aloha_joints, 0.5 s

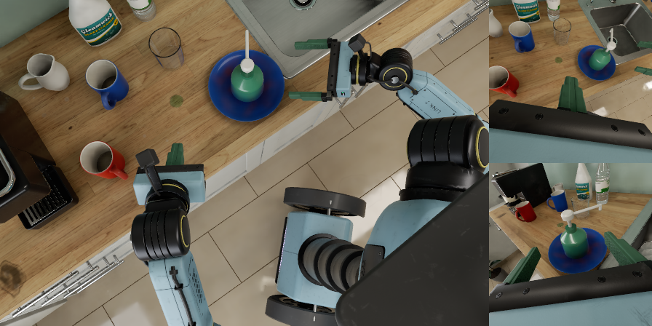R joints -48 9 52 142 -101 42 -37, 260 -431 1054, 95 4 -30, 4 -100 0, 110. L joints 62 -4 -48 87 59 -79 172, 465 -178 1170, 17 -72 -68, -97 -22 -1, 0. Torso joints 381. Camera 310 -57 1864, 4 -17 -98, -98 -18 -1
[1.090, -0.070, -0.840, 1.523, 1.032, -1.384, 3.005, 0.00, -0.829, 0.155, 0.901, 2.470, -1.769, 0.736, -0.637, 1.00, 0.381]

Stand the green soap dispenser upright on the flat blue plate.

done
